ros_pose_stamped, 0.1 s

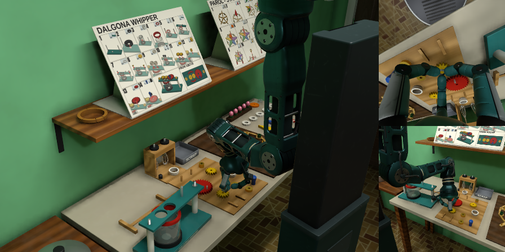R 278 -60 857, 13 3 -99, 69 72 11, 10, tips 0 -13 136, 12 7 136, -11 6 137. Base. Camera -525 797 1698, 68 -57 -45, -64 -77 0
pose: {position: {x: 0.2785, y: -0.0595, z: 0.8572}, orientation: {x: 0.374, y: 0.925, z: 0.038, w: 0.054}}
gripper: {position: 0.0101}
thumb: {thumb_x: 0.0000, thumb_y: -0.0133, thumb_z: 0.1359}
index: {index_x: 0.0121, index_y: 0.0070, index_z: 0.1362}
middle: {middle_x: -0.0110, middle_y: 0.0064, middle_z: 0.1365}
base: {forward: 0.0000, left: 0.0000, turn_left: 0.000}

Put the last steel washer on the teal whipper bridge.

pose: {position: {x: 0.2853, y: -0.0503, z: 0.8647}, orientation: {x: 0.309, y: 0.949, z: 0.033, w: 0.048}}
gripper: {position: 0.0000}
thumb: {thumb_x: 0.0000, thumb_y: -0.0110, thumb_z: 0.1345}
index: {index_x: 0.0081, index_y: 0.0040, index_z: 0.1330}
middle: {middle_x: -0.0061, middle_y: 0.0034, middle_z: 0.1331}
